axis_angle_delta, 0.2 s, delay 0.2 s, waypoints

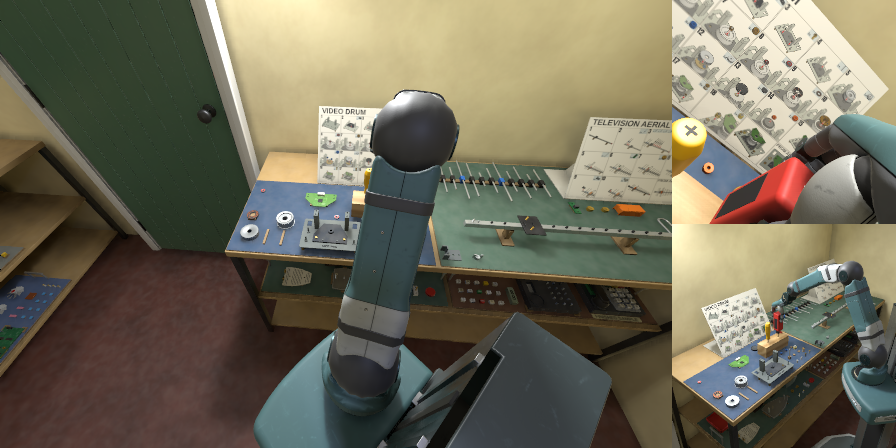R 380 -506 190, -5 -2 -100, 58 -82 -2, 37, tips 20 19 124, 21 70 126, 3 72 125. Base. Head -43 49. Camera -2 119 735, 49 -45 -75, -68 -73 0

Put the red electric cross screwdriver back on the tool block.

position: 0.0 0.0 -0.1; rotation: -0.31 -0.41 0.86 0.7; gripper: 4.2; thumb: 0.0 -0.4 0.0; index: 0.0 0.3 0.0; middle: 0.0 0.3 0.0
base: 0.0 0.0 0.0
